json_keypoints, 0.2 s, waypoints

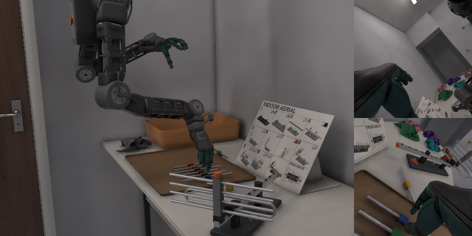R 348 -263 65, -1 10 -99, 7 -99 -10, 10, tips 15 29 124, 15 64 126, 6 43 74, -10 40 66. L 359 121 459, 25 -66 -71, -24 67 -70, 96, tips 15 12 123, 21 -106 124, 4 -106 125, -13 -107 122. Base. Camera -186 -1776 579, 27 94 -20, 96 -28 -4
{"right": {"points": [349.4, -275.1, 184.6, 347.1, -248.1, 66.7, 349.4, -277.7, 63.7], "thumb": [15.1, 28.8, 124.4], "index": [15.3, 64.1, 125.6], "middle": [6.0, 43.2, 74.0], "ring": [-9.8, 40.4, 65.5]}, "left": {"points": [329.5, 200.5, 544.4, 344.8, 160.0, 418.3, 373.0, 82.6, 500.0], "thumb": [15.1, 12.0, 123.1], "index": [21.1, -105.7, 124.2], "middle": [4.0, -106.2, 125.3], "ring": [-12.5, -106.9, 121.5]}, "base": [0.0, 0.0, 0.000]}

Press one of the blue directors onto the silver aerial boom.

{"right": {"points": [349.4, -275.1, 184.6, 347.1, -248.2, 66.8, 349.3, -277.6, 63.7], "thumb": [15.0, 29.5, 123.6], "index": [15.2, 64.3, 125.4], "middle": [5.9, 43.3, 74.0], "ring": [-9.8, 40.5, 65.1]}, "left": {"points": [329.4, 200.6, 544.2, 344.7, 160.2, 418.1, 372.9, 82.8, 499.8]}, "base": [0.1, 0.0, 0.000]}
